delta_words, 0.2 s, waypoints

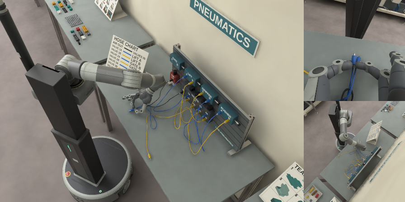R -163 1481 1178, -64 72 -28, -52 -13 84, 6, tips 0 -18 158, 30 107 171, 0 12 161, -30 103 172. Base. Camera 1515, -2 76 64, 100 2 0

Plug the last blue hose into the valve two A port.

R left 6 down 1 near 7 close 6t500511494i500495503m500482489r500493503
